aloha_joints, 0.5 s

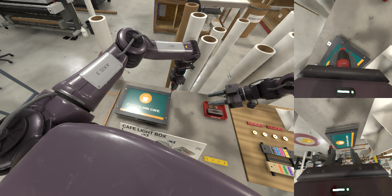R joints 84 58 -89 88 -64 37 31, 518 -187 1175, -6 71 -71, -100 -8 1, 47. L joints 95 -3 -120 49 -70 23 -87, 602 24 1094, 0 0 -100, -78 -62 0, 29. Torso joints 936. Base. Head 23 57. Camera 123 24 1633, 49 21 -84, 39 -92 0
[1.666, -0.050, -2.086, 0.851, -1.225, 0.402, -1.520, 0.26, 1.459, 1.017, -1.548, 1.528, -1.120, 0.648, 0.548, 0.42, 0.936, 0.000, 0.000, 0.000, 0.399, 0.999]

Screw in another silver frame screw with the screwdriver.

[1.617, -0.052, -1.999, 0.792, -1.286, 0.327, -0.562, 0.00, 1.482, 1.020, -1.591, 1.533, -1.090, 0.658, 0.558, 0.42, 0.939, 0.000, 0.000, 0.000, 0.399, 0.999]
